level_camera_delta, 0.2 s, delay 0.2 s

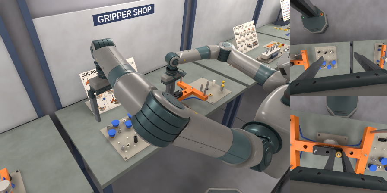R 150 751 1026, 0 100 0, -79 0 -62, 25. L -140 512 604, 0 100 0, -73 0 -69, 128. Base. Camera 887, -1 59 81, 100 2 0

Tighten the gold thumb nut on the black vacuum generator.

R500504502500508500475 L500500500 B500500500
